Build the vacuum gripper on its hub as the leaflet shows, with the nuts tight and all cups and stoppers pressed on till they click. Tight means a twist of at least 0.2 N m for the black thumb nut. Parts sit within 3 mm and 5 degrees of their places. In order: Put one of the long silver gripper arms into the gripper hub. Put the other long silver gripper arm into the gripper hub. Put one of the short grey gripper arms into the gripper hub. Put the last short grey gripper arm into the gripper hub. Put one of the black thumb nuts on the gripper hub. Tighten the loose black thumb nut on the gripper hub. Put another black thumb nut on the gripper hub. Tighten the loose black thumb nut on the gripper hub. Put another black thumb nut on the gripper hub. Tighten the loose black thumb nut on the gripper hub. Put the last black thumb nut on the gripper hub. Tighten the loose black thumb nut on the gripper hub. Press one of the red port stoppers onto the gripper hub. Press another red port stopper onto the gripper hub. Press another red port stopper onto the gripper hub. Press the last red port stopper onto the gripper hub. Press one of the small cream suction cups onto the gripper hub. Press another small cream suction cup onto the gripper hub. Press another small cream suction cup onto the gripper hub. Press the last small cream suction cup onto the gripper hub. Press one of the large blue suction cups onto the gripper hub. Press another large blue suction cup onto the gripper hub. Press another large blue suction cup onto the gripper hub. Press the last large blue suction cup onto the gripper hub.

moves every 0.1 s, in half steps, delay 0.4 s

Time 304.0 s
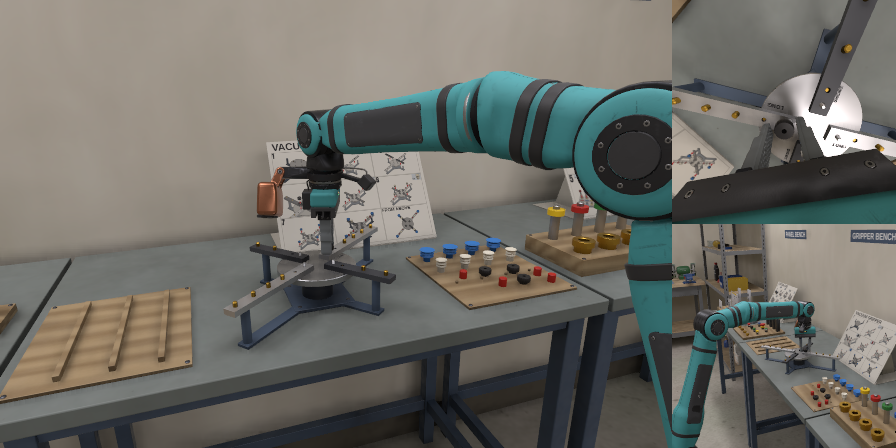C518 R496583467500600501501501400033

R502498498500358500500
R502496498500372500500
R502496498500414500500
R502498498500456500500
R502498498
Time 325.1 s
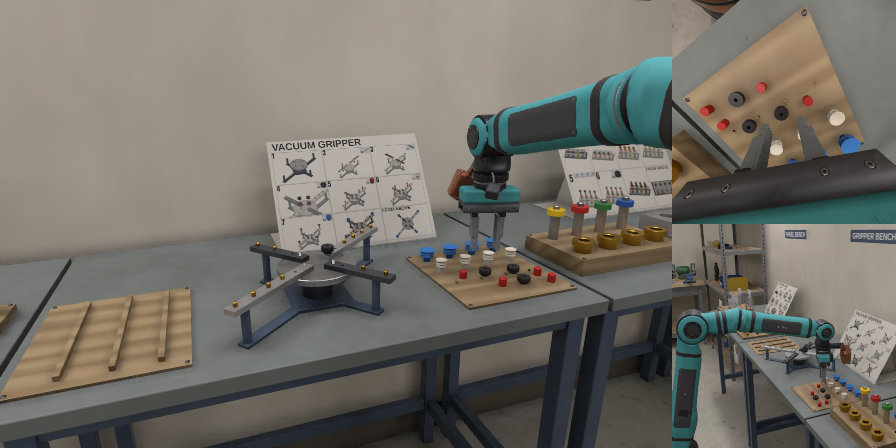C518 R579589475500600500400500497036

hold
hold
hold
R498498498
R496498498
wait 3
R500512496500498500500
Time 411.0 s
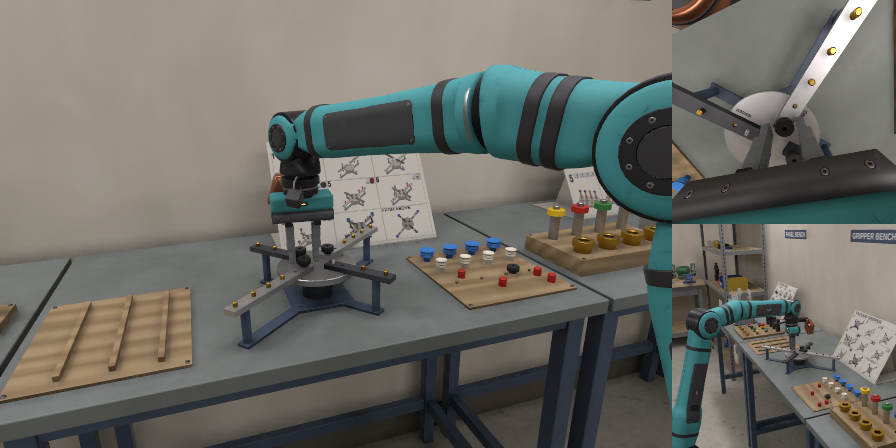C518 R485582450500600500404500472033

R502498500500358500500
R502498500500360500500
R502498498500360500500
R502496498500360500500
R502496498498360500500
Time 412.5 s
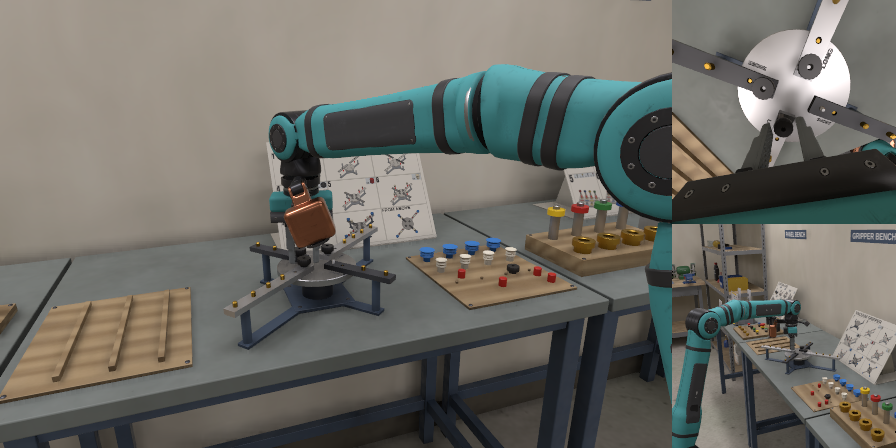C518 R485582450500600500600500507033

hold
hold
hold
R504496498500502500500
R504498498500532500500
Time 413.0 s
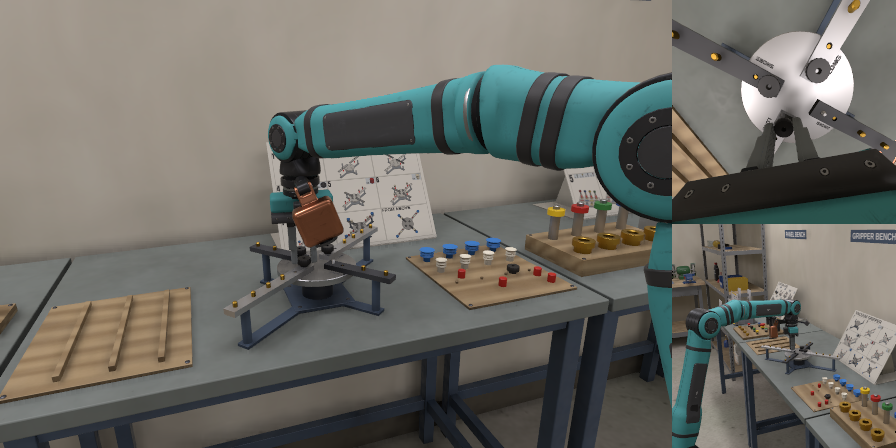C518 R485582450500600500599500514024

R504498498500576500500
R504498498500614500500
R504498498500632500500
R504498500500640500500
R504498500500642500500
R504498500500642500500
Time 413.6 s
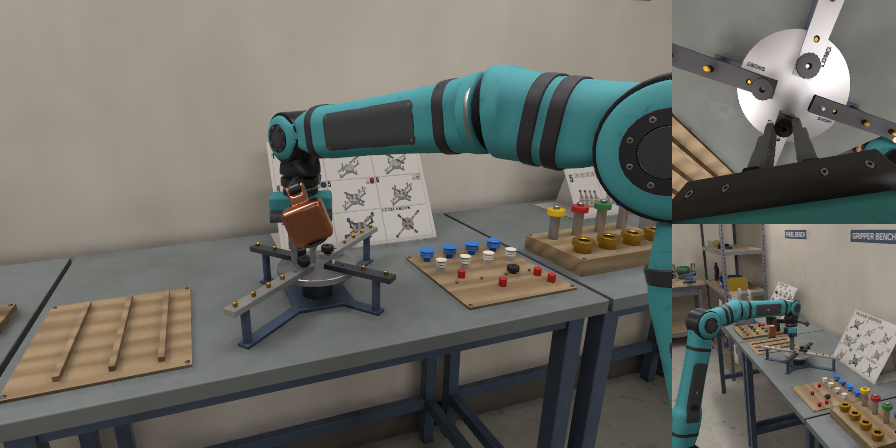C518 R485582450500600500600500491023

R504498500500642500500
R502498500500642500500
R502498500500642500500
R502498500500642500500
R504498500500642500500
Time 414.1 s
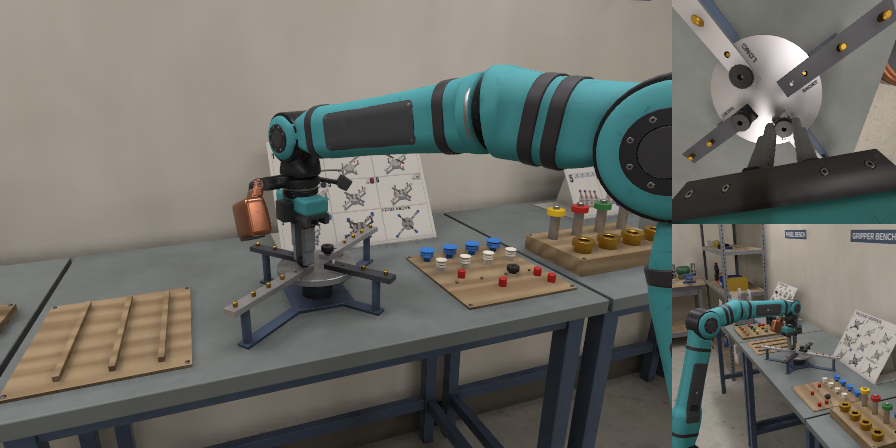C518 R485582450500600500547500412023

R504498500500642500500
R504498500500642500500
R504498500500644498500
R504498500500644498500
R504498500500642498500
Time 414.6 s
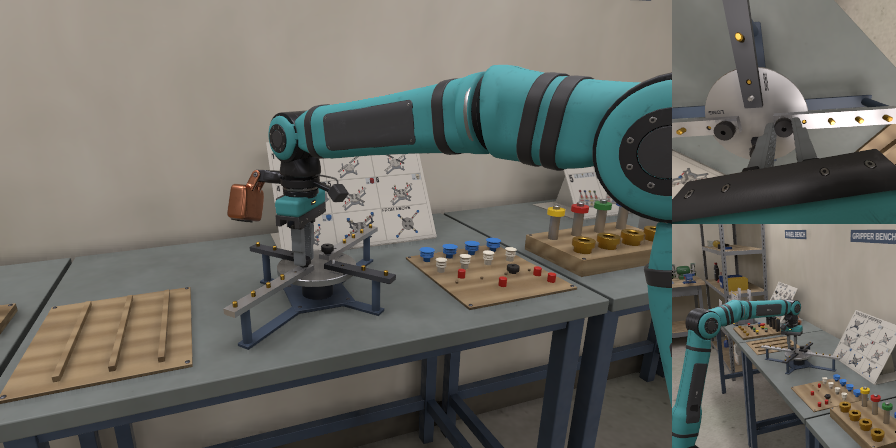C518 R485582450500600500451499413023

R504498500502642498500
R504498500502642498500
R504498500500642498500
R504498500500642498500
R504498500500642498500
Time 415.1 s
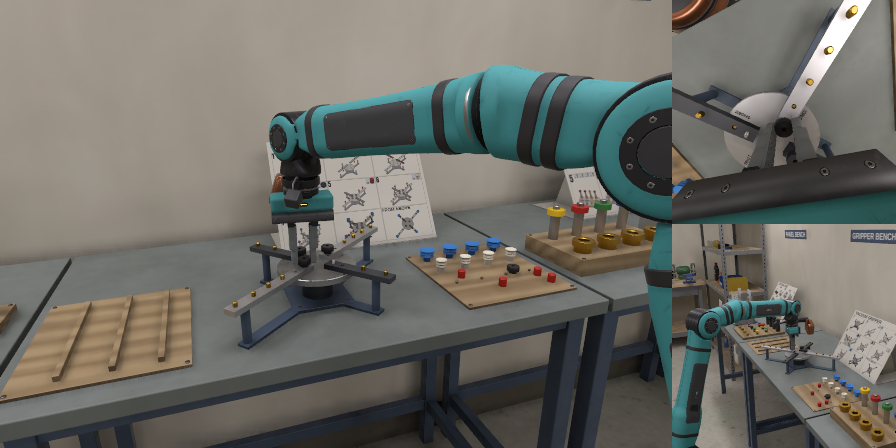C518 R485582450499600499400499495023

R504498500500642498500
R504498500500644498500
R504498500500644498500
R504498500500642498500
R504498500500642500500
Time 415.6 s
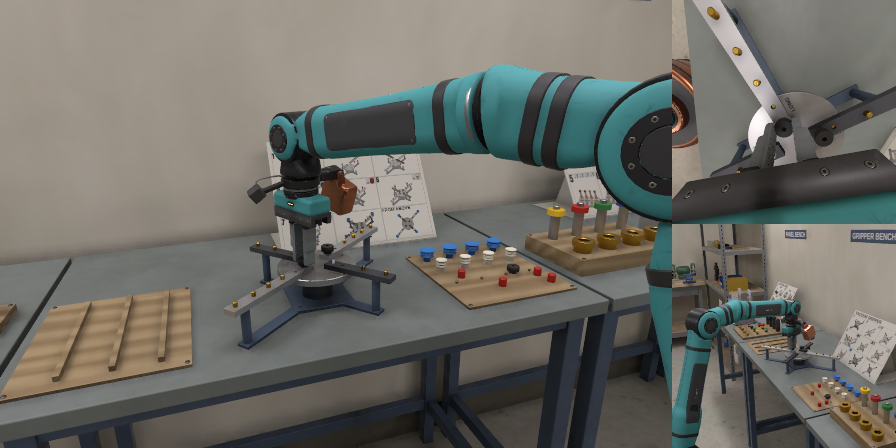C518 R485582450499600500442500581023

R504498500500622500500
R504498500500580500500
hold
R504496500500514500500
hold
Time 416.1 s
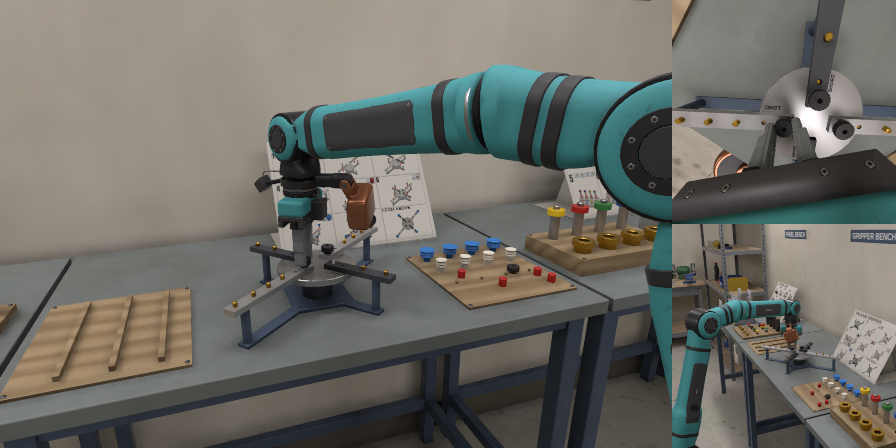C518 R485582450500600500538500593023

hold
R504496500500502500515
R504496500500502500510
hold
R502498498
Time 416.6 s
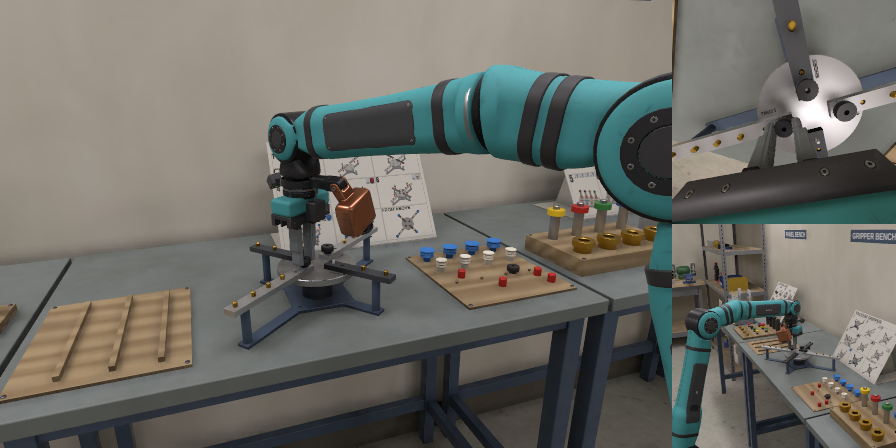C518 R485582450500600500560500580023

R502498498500494500500
R502498498500458500500
R502496498500414500500
R502496498500378500500
R502496498500362500500
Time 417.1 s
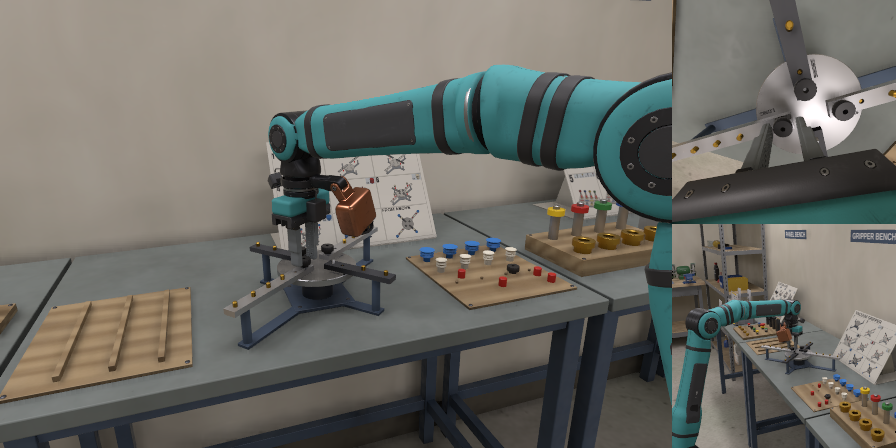C518 R485582450500600500560500580033

R502496498500356500500
R502496498500354500500
R502496498500354500500
R502496500500354500500
R504498500500354500500
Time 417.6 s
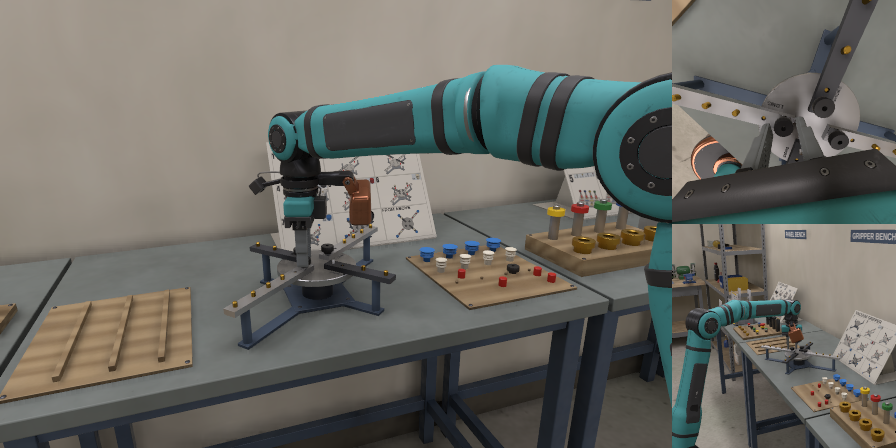C518 R485582450500600500496500600033

R504498498500354502500
R504498498500356502500
R502496498500356502500
R502496498500356500500
R502496498500354500500
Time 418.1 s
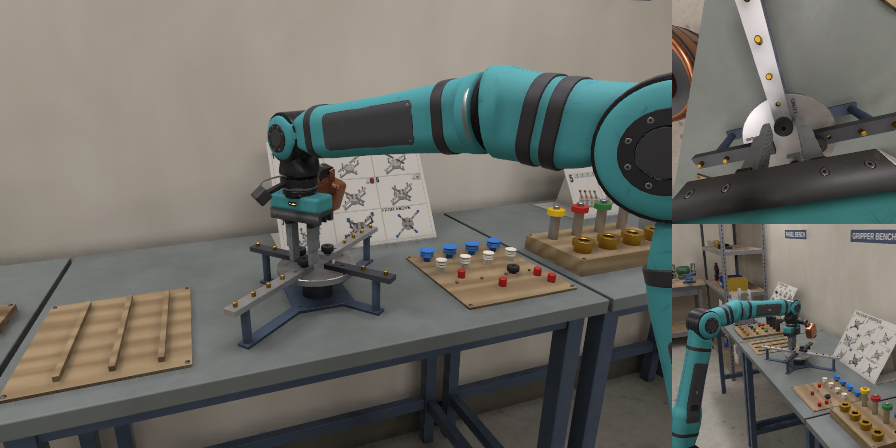C518 R485582450501600500412501547033

R502496498500354502500
R502496500500354502500
R504498500500354502500
R502498500500354500500
R502498498500362500500
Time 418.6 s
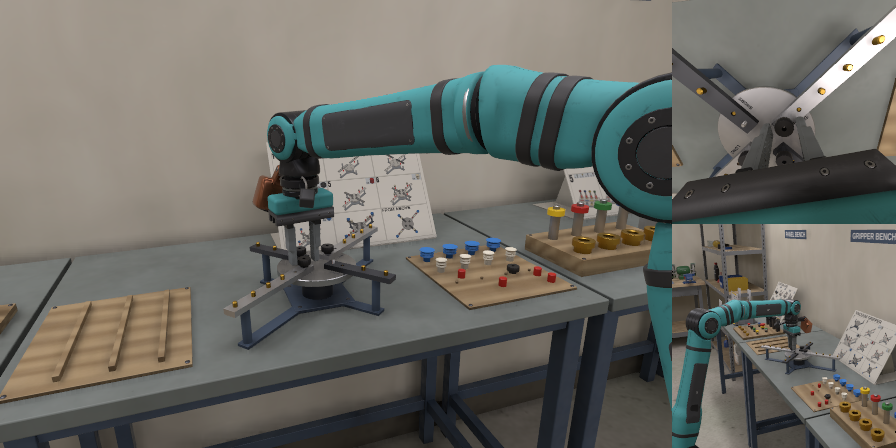C518 R485582450501600500414501448033

R502496498500402500500
R502496500500446500500
hold
R502498500
hold
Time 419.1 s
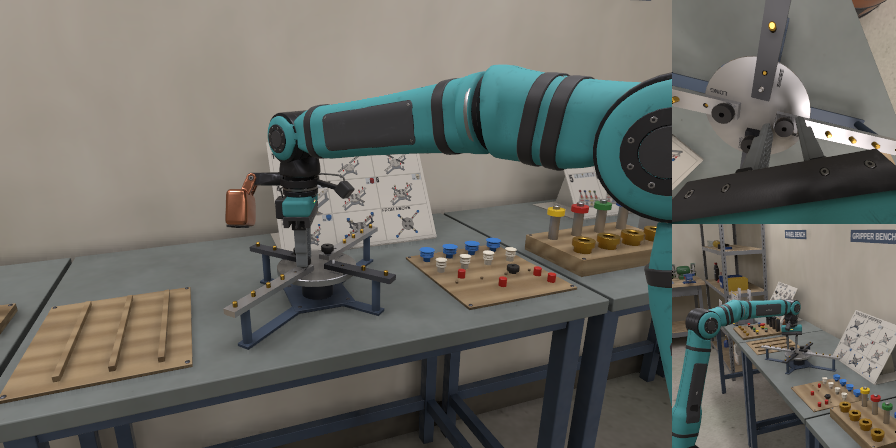C518 R485582450500600500499500400033

hold
R504496498500500500479
hold
hold
hold
R502496500500526502500
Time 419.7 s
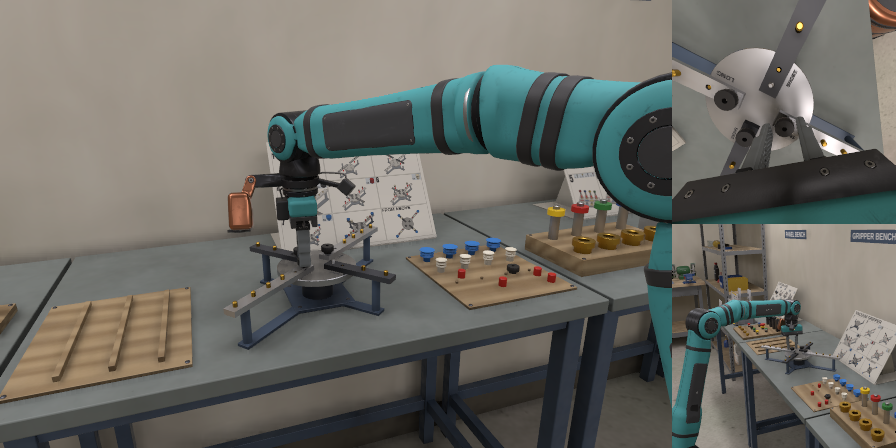C518 R485582450500600500514500401033

R502496500500570502500
R502496500500610500500
R502496500500632500500
R502496500500642500500
R502498500502644500500
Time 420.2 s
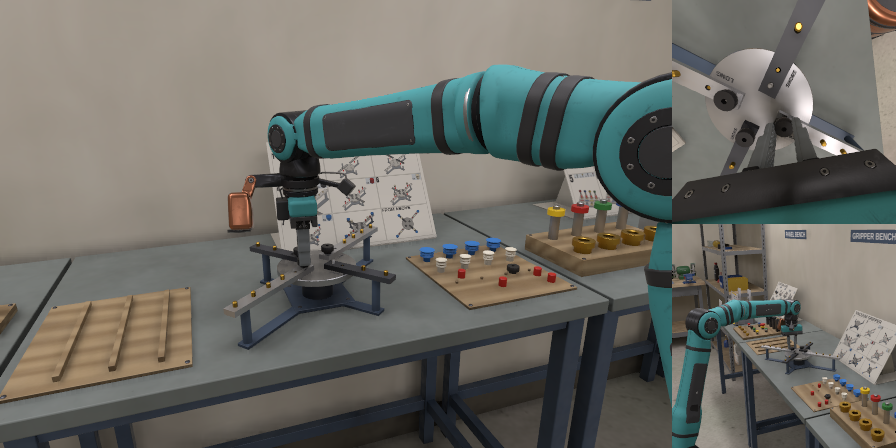C518 R485582450500600500512500401023

R502498500502646500500
R502498500502646500500
R502498500502646500500
R504498500502646500500
R504496500502646500500
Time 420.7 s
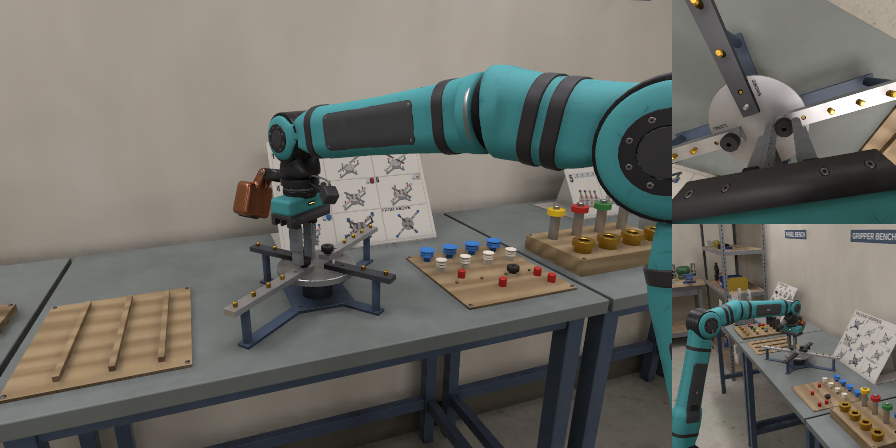C518 R485582450500600499431500427023

R504498500500646498500
R504498500500646498500
R504498500500646498500
R504498500500646498500
R504498500500646498500
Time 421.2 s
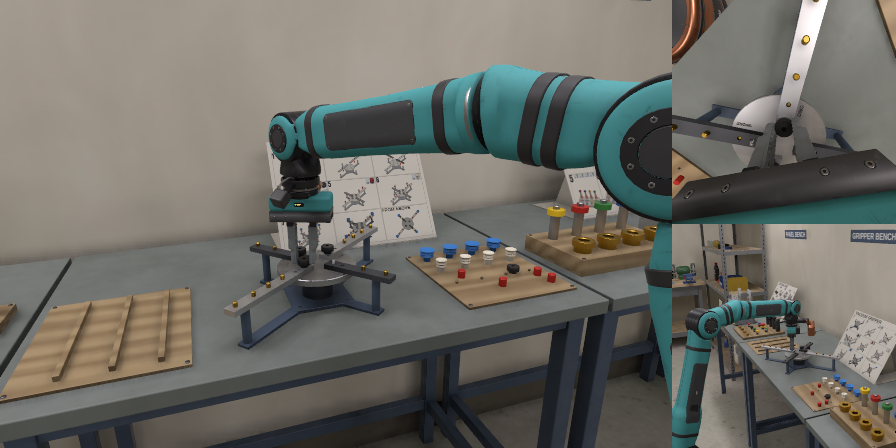C518 R485582450500600500402500522023

R504498500500646500500
R504498500500648500500
R504498500500624500500
R502498500500580500500
hold
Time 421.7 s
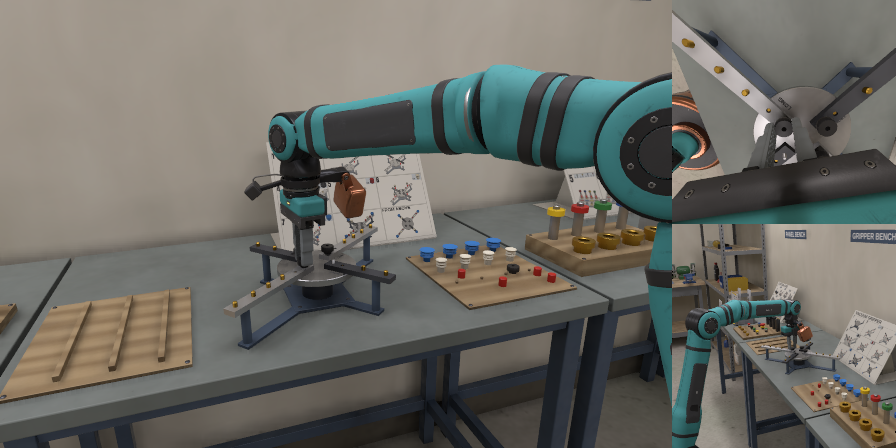C518 R484582450500600500468500595023

R502496500500514500500
hold
hold
hold
R502496500500500500515
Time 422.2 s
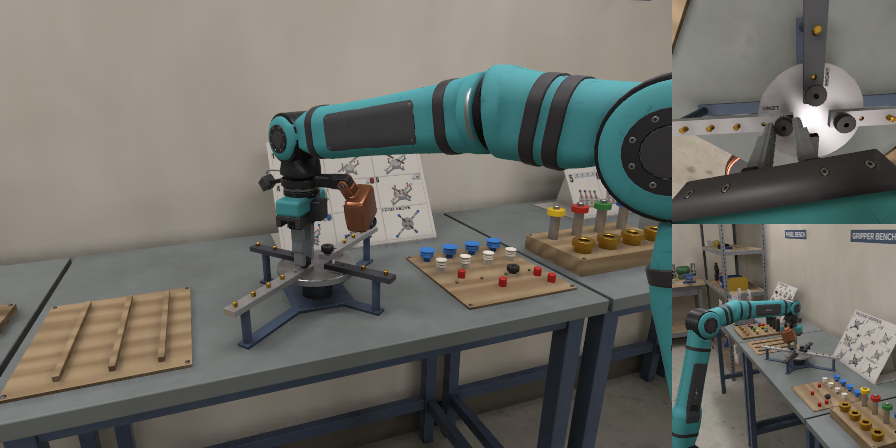C518 R485582450500600500541500591025

R502496500500500500512
hold
hold
R502496498
R502482498
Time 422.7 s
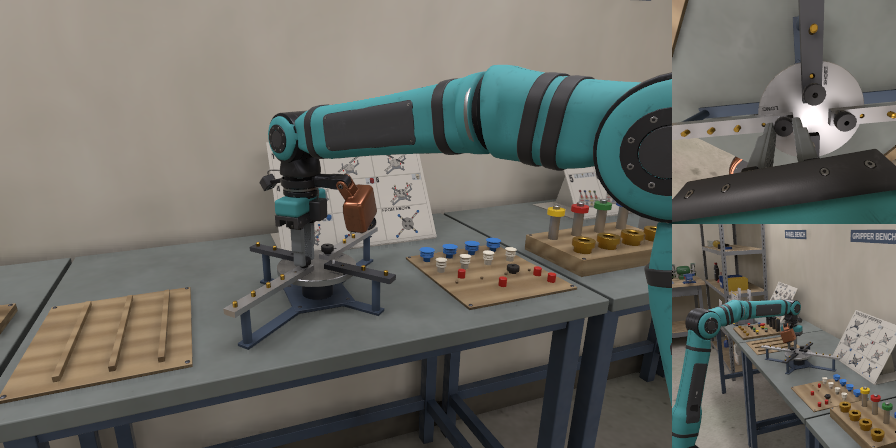C518 R485582450500600500543500590034

R506468498500498500500
R518454503500490500500
R540452507500480500500
R577466517500460500500
R615486525500442500500
R642504531500430500500
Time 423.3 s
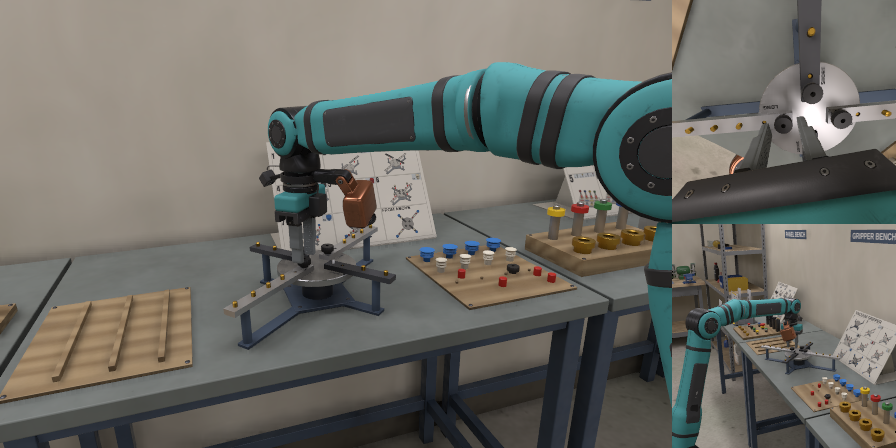C518 R485580450500600500542500591036

R654510534500426500500
R656512534500424500500
R656514534502424500500
R658514534502424500500
R658514534502424500500
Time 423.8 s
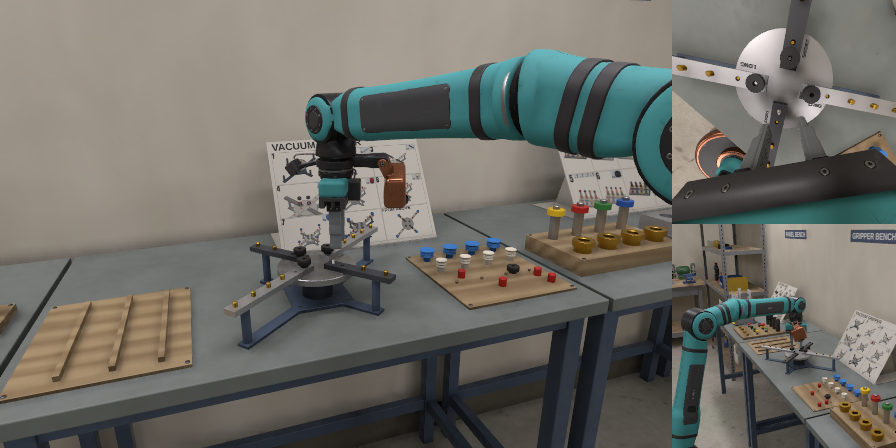C518 R504575455500600500509500600036

R658512534502424498500
R658514534502424498500
R658514534502424498500
R658514534500424498500
R656518534500424498500
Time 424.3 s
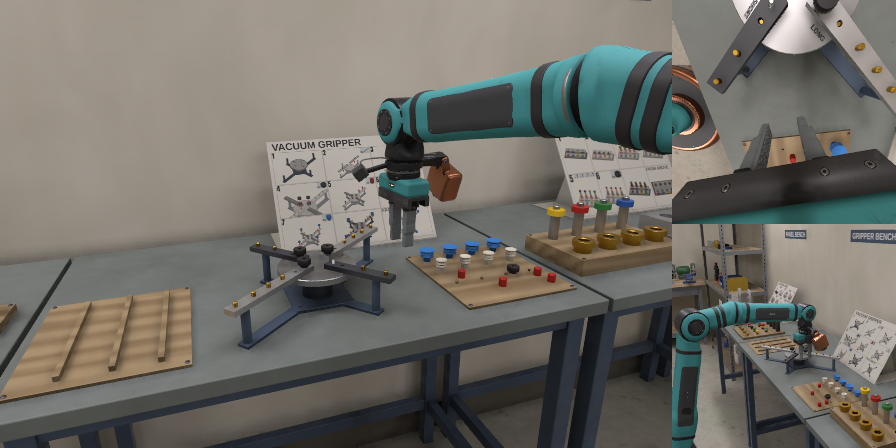C518 R532578462499600500461500592036

R656520536500424498500
R652526534502424498500
R644530531502424500500
R623538526502428500500
R599542520500434498500
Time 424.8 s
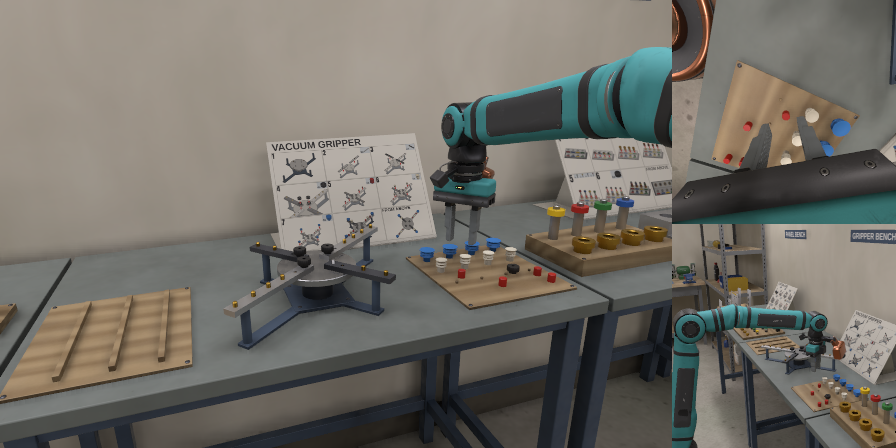C518 R567582471499600500416500554036

R563542514500448498500
R534538506500464498500
R514526501500480498500
hold
hold
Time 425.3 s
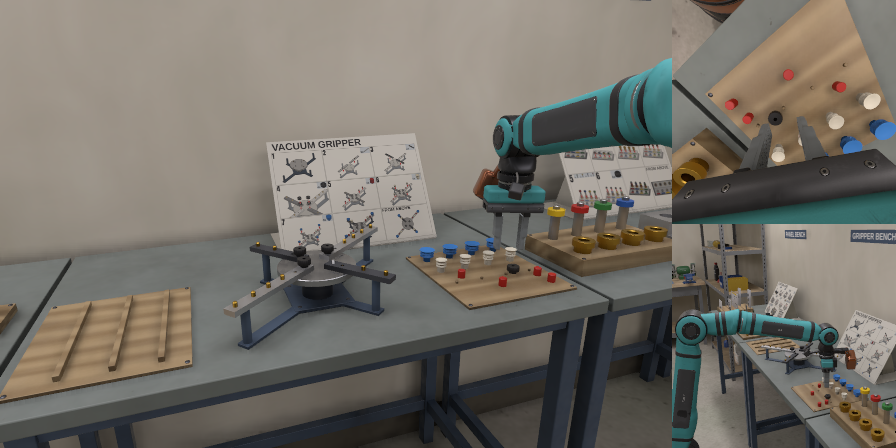C518 R593589477499600500400499506036

hold
hold
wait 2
R496498498
hold
hold
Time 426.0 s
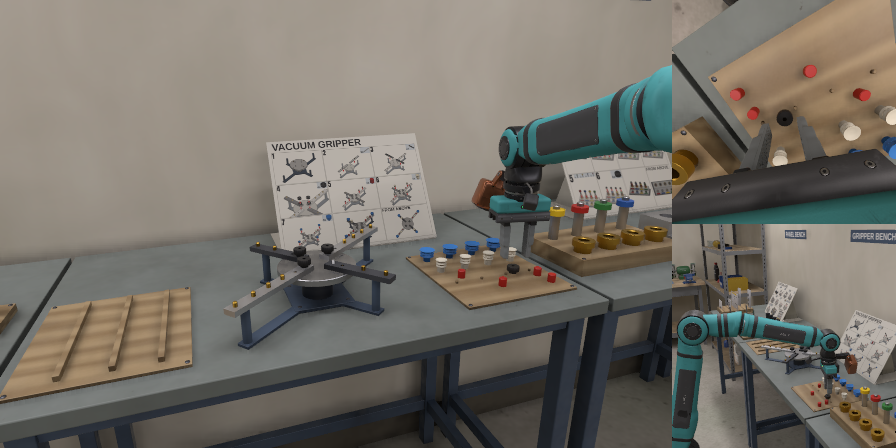C518 R596594478500600500400500494036

hold
R498496496
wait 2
R500512498502500502500
R500526498
R500534498
R498532498
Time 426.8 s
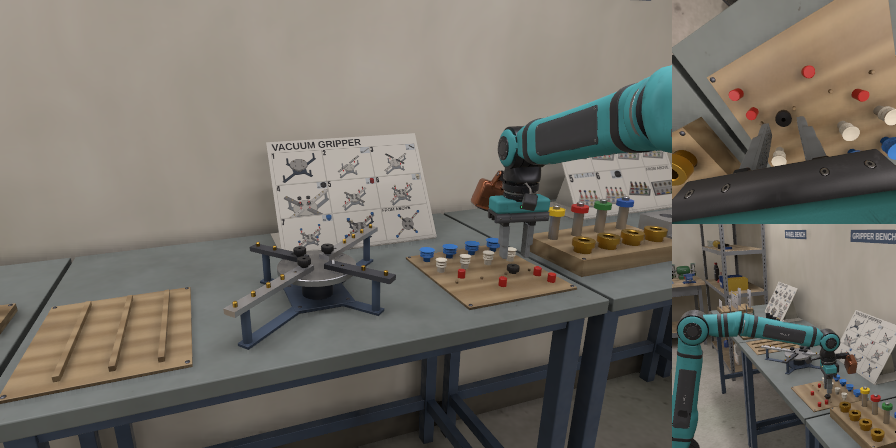C518 R595594478500600500400500494036

R498524496
R500516498
R500508498
hold
hold
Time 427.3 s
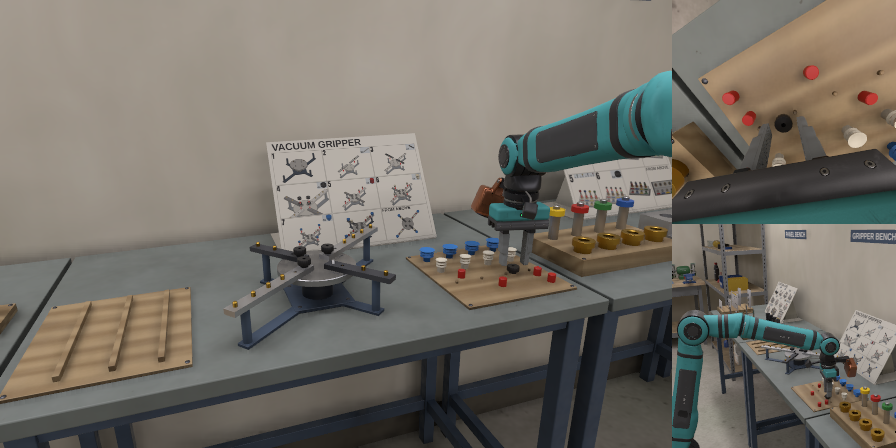C518 R595598478499600500400499494036

R498498496500500500464
hold
hold
hold
R500496498
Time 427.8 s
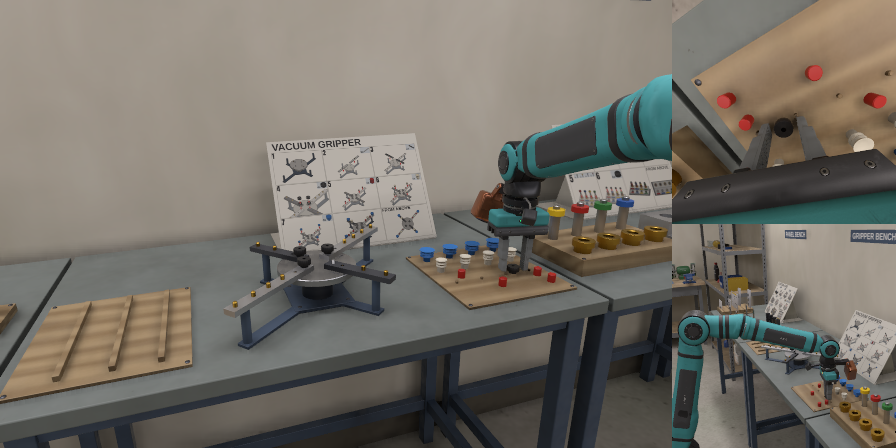C518 R595601478499600500400499494036

R500486498
R500474498
R500458498
R500448498
R498458498
R498474498
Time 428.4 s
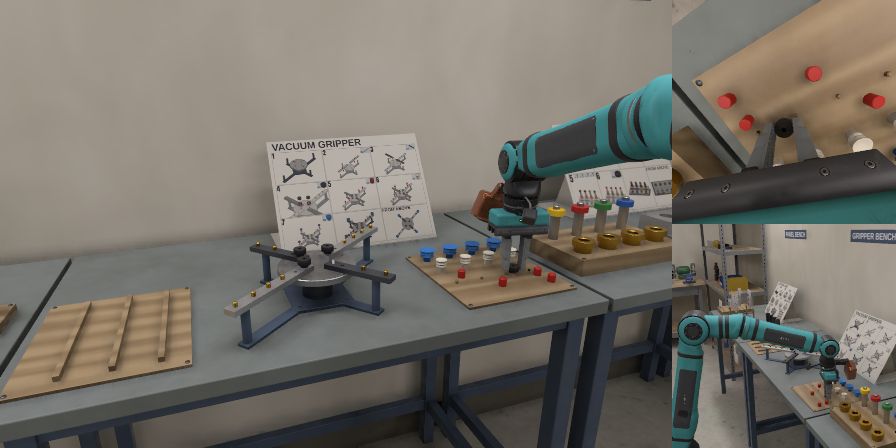C518 R595600478499600500400499494025

hold
hold
hold
R494488498500490500500
R486478495500478500500
